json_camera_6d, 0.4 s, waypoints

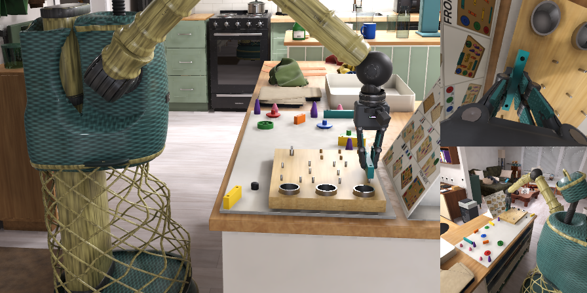R 377 32 1464, 2 95 30, -99 -2 13, 14. Base. Camera 562, -2 -95 -30
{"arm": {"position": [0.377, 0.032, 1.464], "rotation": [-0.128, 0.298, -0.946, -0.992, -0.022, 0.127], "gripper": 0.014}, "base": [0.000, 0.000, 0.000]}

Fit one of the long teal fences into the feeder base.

{"arm": {"position": [0.376, 0.047, 1.469], "rotation": [-0.128, 0.299, -0.946, -0.992, -0.023, 0.127], "gripper": 0.000}, "base": [0.000, 0.000, 0.000]}
